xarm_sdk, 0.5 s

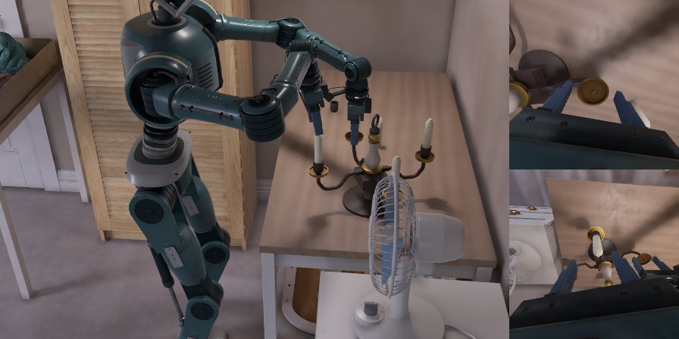R 422 -107 1110, 17 3 -99, -21 98 0, 64. L 541 98 964, 0 0 -100, 5 100 0, 76. Base. Camera 398 -1610 1940, -8 84 -54, 100 7 -3
right.set_servo_cartesian([421.8, -107.0, 1110.3, -179.9, 9.7, -167.8])
right.set_gripper_position(491)
left.set_servo_cartesian([541.0, 98.3, 964.4, 179.9, 0.0, 177.3])
left.set_gripper_position(590)
base.move(0.0, 0.0, 0.0)

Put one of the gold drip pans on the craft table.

right.set_servo_cartesian([421.7, -107.1, 1110.5, -180.0, 9.7, -167.8])
left.set_servo_cartesian([541.1, 98.4, 960.5, 179.9, 0.0, 177.3])
base.move(0.1, 0.1, 0.0)
